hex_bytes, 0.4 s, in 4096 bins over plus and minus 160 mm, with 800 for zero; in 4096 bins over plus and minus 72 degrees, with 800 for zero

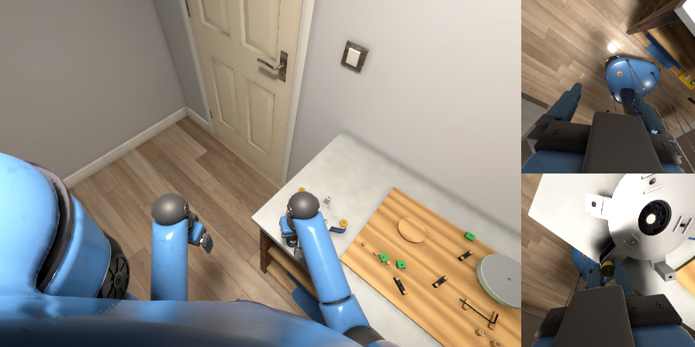R 106 779 274, 0 100 0, 99 0 12, 25. L -201 726 240, 0 100 0, 95 0 -31, 94. Base. Camera 836, 0 83 56, 100 0 0

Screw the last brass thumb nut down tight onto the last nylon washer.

8008098017FD7FCD44FFF800800800800800800000800800800
